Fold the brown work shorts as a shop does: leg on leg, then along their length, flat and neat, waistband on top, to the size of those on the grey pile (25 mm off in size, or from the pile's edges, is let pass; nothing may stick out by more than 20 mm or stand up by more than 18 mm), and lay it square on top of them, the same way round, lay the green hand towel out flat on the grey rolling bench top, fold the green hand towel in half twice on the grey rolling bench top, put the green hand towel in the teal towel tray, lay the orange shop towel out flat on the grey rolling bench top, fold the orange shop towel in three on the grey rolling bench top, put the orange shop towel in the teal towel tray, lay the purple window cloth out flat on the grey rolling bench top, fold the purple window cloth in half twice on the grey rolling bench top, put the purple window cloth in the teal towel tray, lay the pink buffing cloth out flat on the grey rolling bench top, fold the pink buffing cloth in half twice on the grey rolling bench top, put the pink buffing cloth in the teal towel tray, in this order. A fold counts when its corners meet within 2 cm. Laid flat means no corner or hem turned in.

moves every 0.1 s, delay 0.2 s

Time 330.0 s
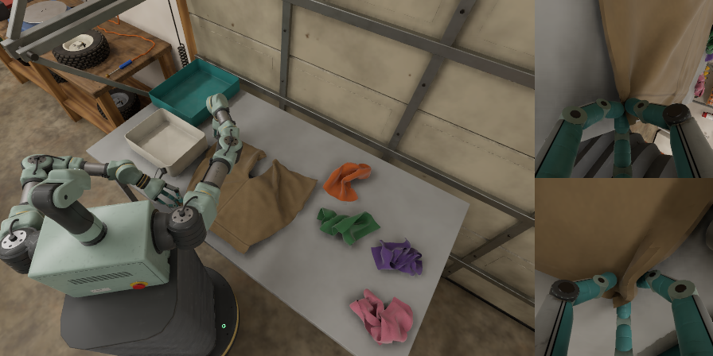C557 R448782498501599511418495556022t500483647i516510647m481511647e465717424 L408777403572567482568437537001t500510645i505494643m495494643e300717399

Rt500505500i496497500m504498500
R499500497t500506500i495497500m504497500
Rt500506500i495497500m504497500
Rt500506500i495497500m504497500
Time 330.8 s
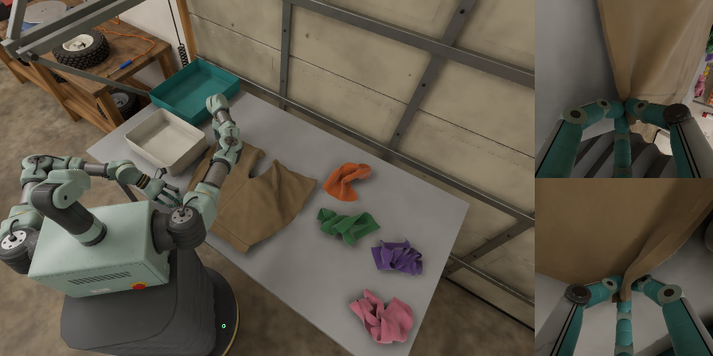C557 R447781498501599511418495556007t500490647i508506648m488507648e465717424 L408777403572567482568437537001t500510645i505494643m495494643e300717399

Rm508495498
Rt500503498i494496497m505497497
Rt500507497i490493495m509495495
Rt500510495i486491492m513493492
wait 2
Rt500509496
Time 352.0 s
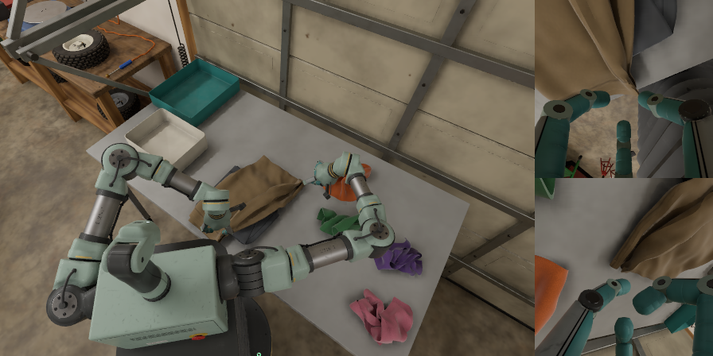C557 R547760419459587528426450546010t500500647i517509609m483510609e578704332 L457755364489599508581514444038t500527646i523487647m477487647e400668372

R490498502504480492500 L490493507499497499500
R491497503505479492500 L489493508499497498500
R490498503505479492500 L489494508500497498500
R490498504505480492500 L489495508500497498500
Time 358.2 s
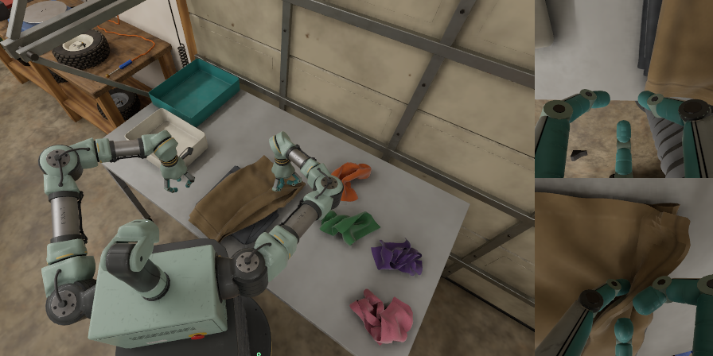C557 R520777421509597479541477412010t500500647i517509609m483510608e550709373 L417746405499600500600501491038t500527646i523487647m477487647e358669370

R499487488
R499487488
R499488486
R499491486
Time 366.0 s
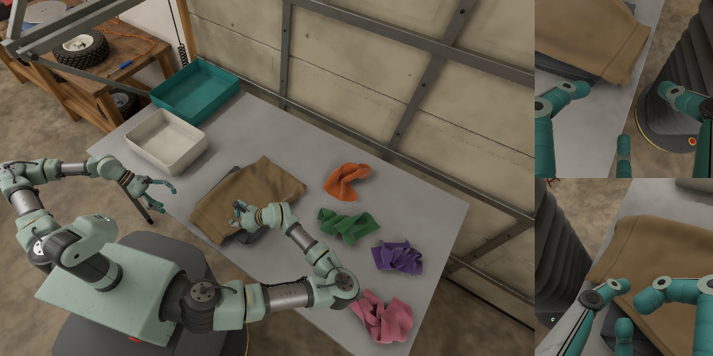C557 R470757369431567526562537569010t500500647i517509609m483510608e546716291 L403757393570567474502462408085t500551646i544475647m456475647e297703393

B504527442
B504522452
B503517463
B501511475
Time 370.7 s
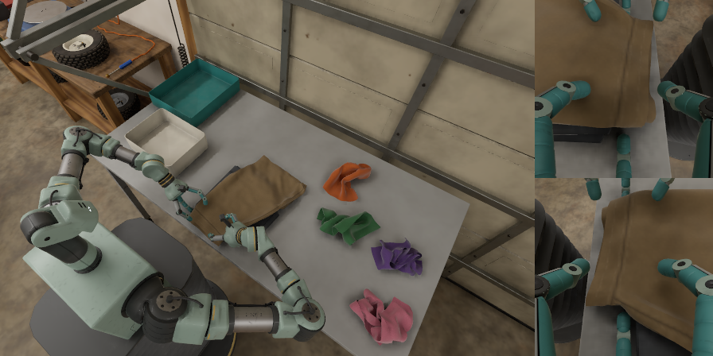C557 R458773368442570542579536550086t500449647i544526647m456525647e528728283 L428773391558570459478464409085t500551646i544475647m456475647e328711428

R487498505 L512499491500500499500
R487497506 L511498490
R487497506 L509498490
R490498505 L507498492
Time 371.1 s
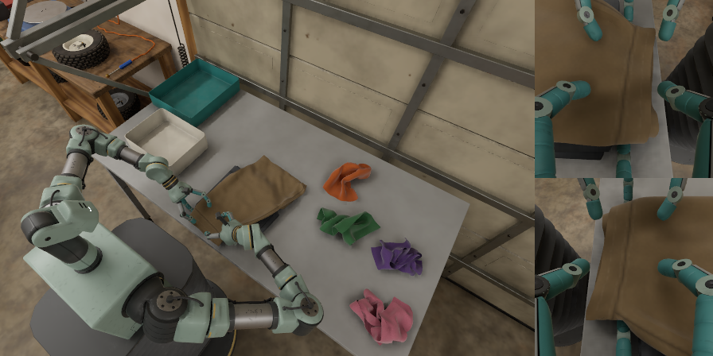C557 R454773371442570542579536550086t500449647i544526647m456525647e527729287 L432773388559569459478464409085t500551646i544475647m456475647e333711430

R493499504 L506498495
R496499502 L504498497
hold
hold
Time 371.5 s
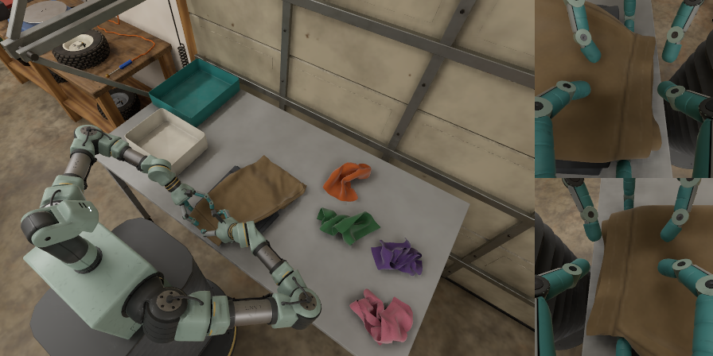C557 R451773372442570542579536550086t500449647i544526647m456525647e526731291 L435773386559569459478464409085t500551646i544475647m456475647e336712430

hold
Rt500504500i496498500m504498500 Lt500495500i496502500m503502500
Rt500505500i496497500 L499499499m504503500
Ri496497500m504498500 Lt500495500i496502500
Rt500505500i496497500m504498500 Lt500495500i496502500m504503500
Rt500505500i496498500m504498500 Lt500495500i496502500m504502500
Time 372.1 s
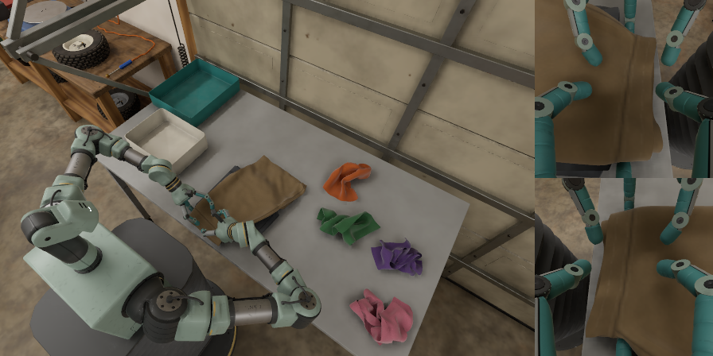C557 R451773372442570542579536550079t500453647i541524647m458524647e526731291 L435773386559569459478464409078t500546646i541477647m459476647e336712430

Rt500505500i496498500m504498500 Lt500495500i496502500m504502500
Rt500506500i496498500m504497500 Lt500495500i496503500m505502500
Rt500506500i496498500m504497500 Lt500495500i496503500m505502500
Rt500506500i496498500m504497500 Lt500495500i496503500m505503500
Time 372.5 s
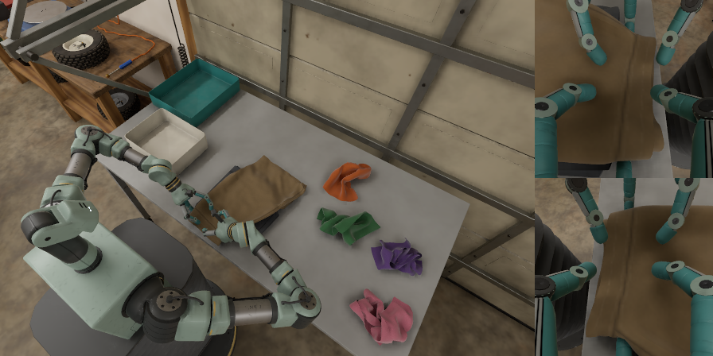C557 R451773372442570542579536550070t500458647i537521647m462522647e526731291 L435773386559569459478464409069t500541646i537479647m463479647e336712430

Rt500506500i496497500m505498500 Lt500495500i495502500m505503500
Rt500506500i496497500m505498500 Lt500495500i495502500m505503500
Rt500506500i496497500m505498500 Lt500495500i495502500m505503500
Rt500506500i495498500m505497500 Lt500495500i495503500m505503500
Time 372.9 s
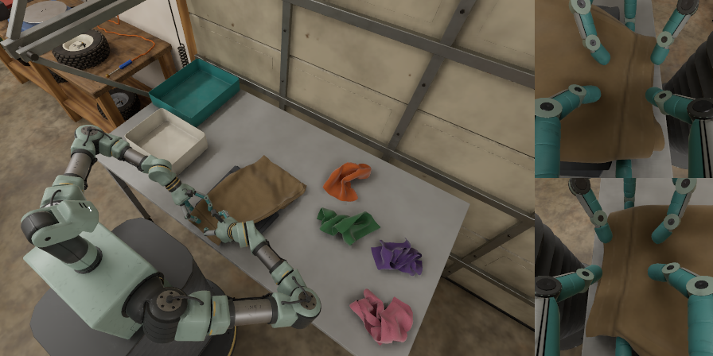C557 R451773372442570542579536550058t500466647i533519647m466519647e526731291 L435773386559569459478464409057t500535646i532482647m468481647e336712430

Rt500506500i495498500m505497500 Lt500495500i496503500m505503500
Rt500506500i495498500m505497500 Lt500495500i496503500m505503500
Rt500506500i496497500m505497500 Lt500496500i495503500m505503500
Rt500506500i496497500m505497500 Lt500495500m505503500
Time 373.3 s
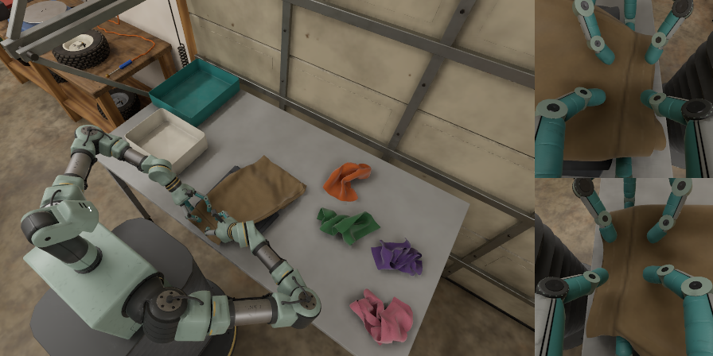C557 R451773372442570542579536550045t500473647i527516647m471517647e526731291 L435773386559569459478464409044t500528646i527485647m473484647e336712430

Rt500506500i496497500m505497500 Lt500496500i495503500m505503500
Rt500506500i495498500m505497500 Lt500496500i495503500m505503499
Rt500506500i495498500m505497500 Lt500496500i495503500m505503499
Rt500506500i495498500m505497500 Lt500496501i495503500m505503500
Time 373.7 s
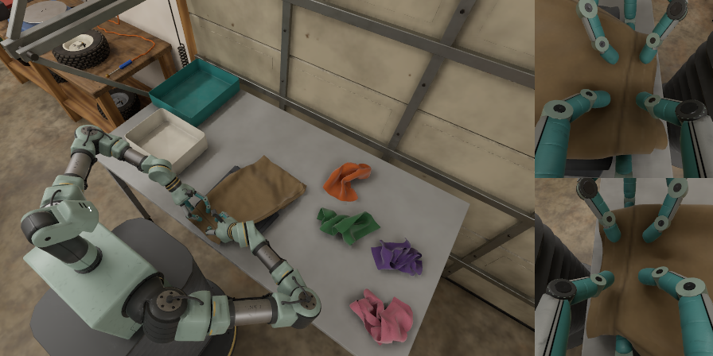C557 R451773372442570542579536550033t500481647i523513647m476514647e526731291 L435773386559569459478464409033t500523646i522488647m478487647e336712430

Rt500506500i496497500m505497500 Lt500496500i495503500m504503500
Rt500506500i496497500m506497500 Lt500495500i495503500m504503500
Rt500506499i496497500m506497499 Lt500494500i495503500m505503500
Rt500506499i495497500m506496499 Lt500495500i495503500m505503500
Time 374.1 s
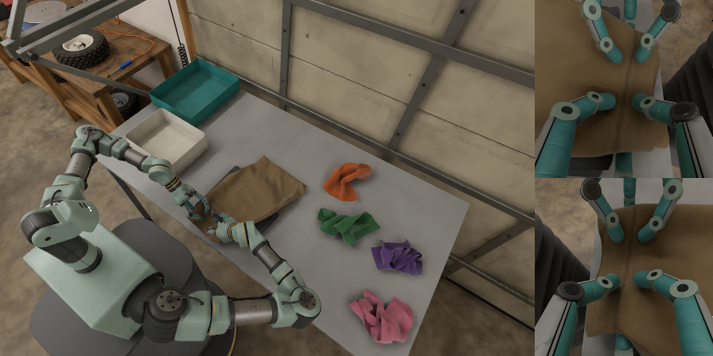C557 R451773372442570542579536550020t500488647i517510647m481511647e526731291 L435773386559569459478464409021t500518647i516491647m483490647e336712430

Rt500506500i495497500m506496500 Lt500495500i495503500m505503500
Rt500505500i495497500m505496500 Lt500494500i495503500m506503500
Rt500506499i495497499m506496499 Li494503499m506503499
Rt500506499i495497500 Lt500494500i494503499m507504499
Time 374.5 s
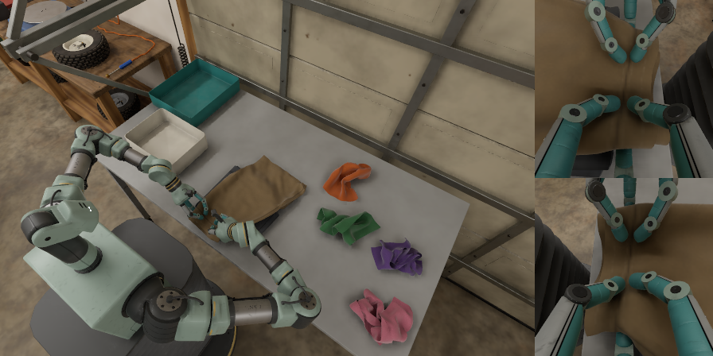C557 R451773372442570542579536550009t500494648i512507647m486509648e526731291 L435773386559569459478464409010t500512647i511494647m487493648e336712430

Rt500504499i495497500m503497498 Lt500493499i493504499m508505498
Rt500503498i495497500 Lt500492499i493504499m504502498
R500499498i494497499 L498499499t500494498i494503497m507504497
R501500498i493496499 L497499500t500490495i489506493m513508493
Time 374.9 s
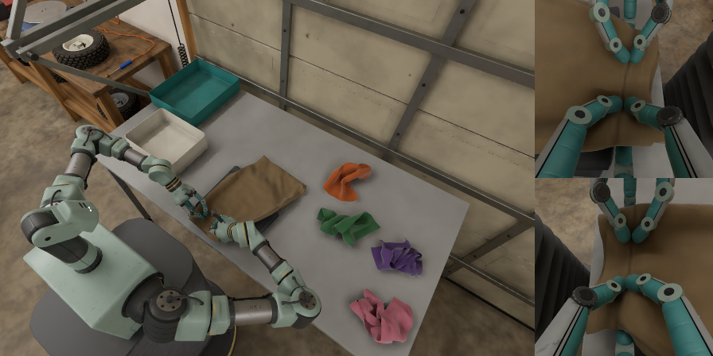C557 R451773372442570542579536550005t500495649i508504648m487510649e526731291 L435773386559569459478464409006t500509649i509495649m489493649e336712430

R501500497 L496499500t500488493i485508490m518511490
R501500496t500507497i493496496m508494496 L496500500
R501499495t500511495i489494492m513492493 L496499500i486506492
R501499495t500512494i488493491m514491492 L495499500
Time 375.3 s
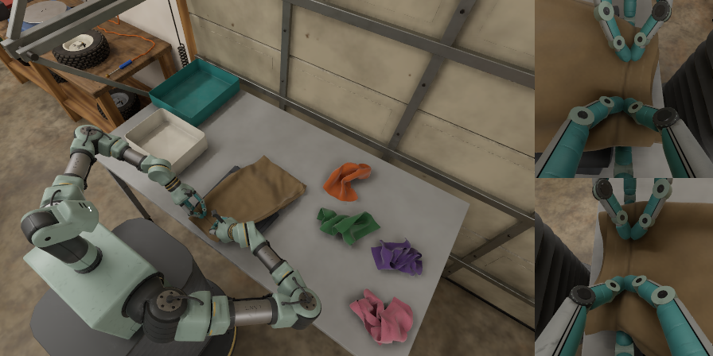C557 R451773372442570542579536550004t500494648i506503649m486509648e526730290 L434773387559569459478464409002t500506648i507498647m489492649e335712430

R501499496 L495499501
R502499497 L495499502
R503499496 L496499502m517511491
R504499496 L495499502
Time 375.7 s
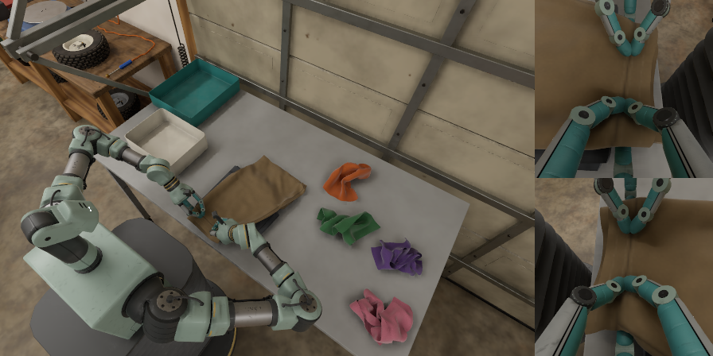C557 R451773371441569542579536550002t500495648i506503648m487509648e526730288 L433773387559569458478464409002t500506648i507499647m489492649e333712430

R504499495 L495499502500500501500
R504499495 L494500502
R504499495 L494500503
R504499494 L493500503
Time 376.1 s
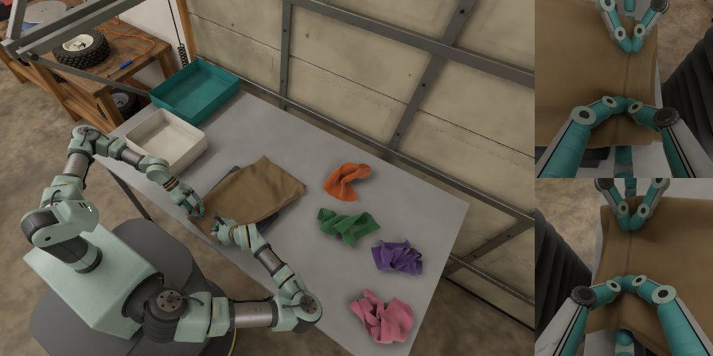C557 R452773370441569542578536551002t500495648i506502648m488509648e526730287 L432773387559569458478464409002t500506648i506500647m489493650e333712430

R504499494 L493499503
R504499494 L493499502
R505500494 L493499503
R506500494 L493499503
